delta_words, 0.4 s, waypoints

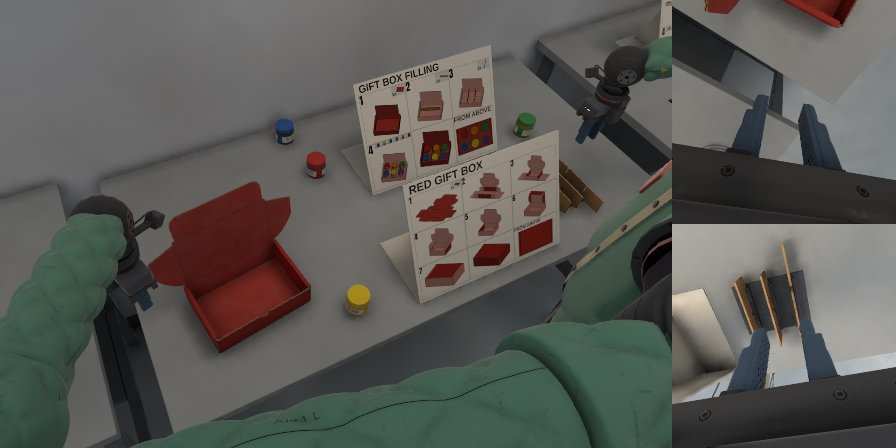R 668 895 980, 0 100 0, 89 0 45, 30. L -320 823 457, 0 100 0, 71 0 -70, 30. Base. Camera 1076, 3 80 61, 100 -4 0

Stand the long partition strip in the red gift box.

R left 1 down 21 away 12 open 3 L near 1 tipaway 0
